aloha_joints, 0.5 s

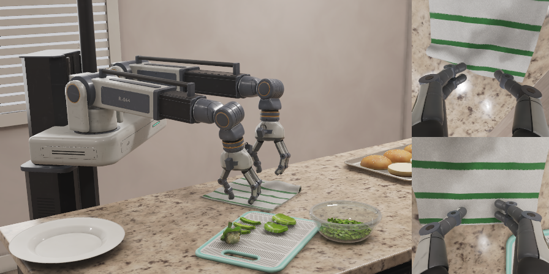R joints 22 86 96 10 -84 -5, 551 -327 933, 10 15 -98, 95 -31 5, 50, tips 0 -34 145, 12 33 147, -12 34 147. L joints -27 90 204 9 -85 10, 606 -160 966, 1 -18 -98, -95 29 -6, 49, tips 0 34 145, 12 -32 146, -12 -33 147. Torso joints 700. Camera 857 -1912 1503, -24 94 -24, 97 24 -3
[-0.478, 1.567, 0.204, 0.154, -1.481, 0.170, 0.39, 0.000, 0.034, 0.145, 0.012, -0.032, 0.146, -0.012, -0.033, 0.147, 0.384, 1.503, 0.096, 0.176, -1.471, -0.091, 0.40, 0.000, -0.034, 0.145, 0.012, 0.033, 0.147, -0.012, 0.034, 0.147, 0.700]

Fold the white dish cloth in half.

[-0.520, 1.568, 0.186, 0.152, -1.478, 0.201, 0.39, 0.000, 0.034, 0.145, 0.012, -0.033, 0.146, -0.012, -0.033, 0.146, 0.433, 1.497, 0.074, 0.176, -1.476, -0.140, 0.40, 0.000, -0.034, 0.146, 0.012, 0.033, 0.147, -0.012, 0.033, 0.147, 0.700]
